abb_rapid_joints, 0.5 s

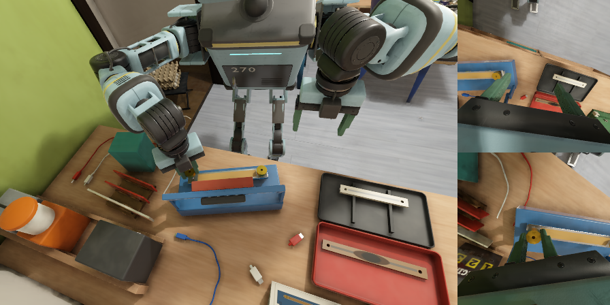R joints 134 28 -91 81 -80 96 -159, 582 -151 117, 0 0 -100, -54 84 0, 27. L joints 145 36 -87 97 -68 104 -121, 493 172 220, 0 0 -100, 9 100 0, 90. Torso joints 343. Camera 841 56 624, -54 -17 -82, -14 98 -11
T_ROB_R: MoveAbsJ [133.5,27.5,-91.5,80.8,-80.1,95.8,-159.0], vmax, fine, tool0;
T_ROB_R: g_MoveTo 26.9;
T_ROB_L: MoveAbsJ [145.3,36.1,-87.1,96.5,-68.5,104.2,-121.4], vmax, fine, tool0;
T_ROB_L: g_MoveTo 89.6;
Set_torso [343.4];

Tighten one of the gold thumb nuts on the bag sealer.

T_ROB_R: MoveAbsJ [133.3,27.3,-91.6,80.4,-80.4,95.5,-159.1], vmax, fine, tool0;
T_ROB_R: g_MoveTo 17.1;
T_ROB_L: MoveAbsJ [145.5,37.2,-86.8,97.0,-68.2,104.9,-121.8], vmax, fine, tool0;
